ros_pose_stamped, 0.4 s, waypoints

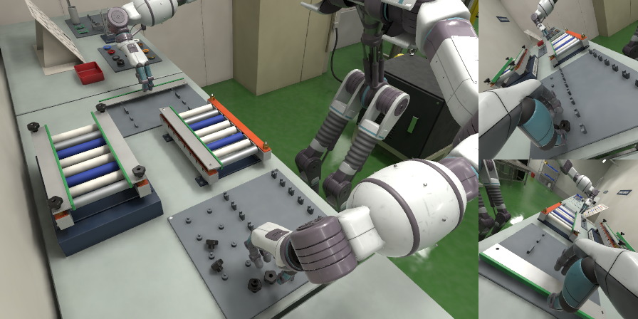R 707 -485 59, 0 3 -100, 0 100 3, 53, tips 21 21 153, 33 94 155, 9 95 154. L 758 473 56, 0 1 -100, -13 99 1, 36, tips 21 -30 153, 34 -86 154, 9 -86 155. Base. Camera 1034 774 723, -40 -64 -66, -85 53 0
right_pose: {position: {x: 0.7068, y: -0.4854, z: 0.0589}, orientation: {x: -0.002, y: 1.000, z: 0.014, w: 0.000}}
right_gripper: {position: 0.0529}
right_thumb: {thumb_x: 0.0213, thumb_y: 0.0212, thumb_z: 0.1530}
right_index: {index_x: 0.0335, index_y: 0.0944, index_z: 0.1547}
right_middle: {middle_x: 0.0090, middle_y: 0.0946, middle_z: 0.1542}
left_pose: {position: {x: 0.7581, y: 0.4729, z: 0.0559}, orientation: {x: -0.063, y: 0.998, z: 0.004, w: 0.001}}
left_gripper: {position: 0.0364}
left_thumb: {thumb_x: 0.0213, thumb_y: -0.0295, thumb_z: 0.1528}
left_index: {index_x: 0.0339, index_y: -0.0862, index_z: 0.1543}
left_middle: {middle_x: 0.0092, middle_y: -0.0865, middle_z: 0.1546}
base: {forward: 0.0000, left: 0.0000, turn_left: 0.000}

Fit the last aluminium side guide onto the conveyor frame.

right_pose: {position: {x: 0.7070, y: -0.4850, z: 0.0528}, orientation: {x: -0.002, y: 1.000, z: 0.012, w: 0.001}}
right_gripper: {position: 0.0532}
right_thumb: {thumb_x: 0.0207, thumb_y: 0.0206, thumb_z: 0.1530}
right_index: {index_x: 0.0334, index_y: 0.0935, index_z: 0.1547}
right_middle: {middle_x: 0.0089, middle_y: 0.0941, middle_z: 0.1541}
left_pose: {position: {x: 0.7576, y: 0.4729, z: 0.0571}, orientation: {x: -0.063, y: 0.998, z: 0.004, w: 0.001}}
left_thumb: {thumb_x: 0.0214, thumb_y: -0.0293, thumb_z: 0.1529}
left_index: {index_x: 0.0339, index_y: -0.0856, index_z: 0.1543}
left_middle: {middle_x: 0.0092, middle_y: -0.0866, middle_z: 0.1546}
base: {forward: -0.0010, left: -0.0005, turn_left: 0.000}
